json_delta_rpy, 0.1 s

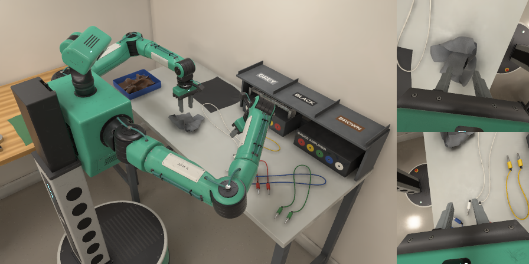R 488 -373 1001, 1 51 -86, 100 -5 -1, 40. L 485 -48 951, 0 0 -100, -100 3 0, 43. Base. Camera -333 -1076 1891, 51 58 -64, 75 -66 0

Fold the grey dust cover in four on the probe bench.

{"left": {"position": {"x": 1.5, "y": 14.9, "z": 10.4}}}
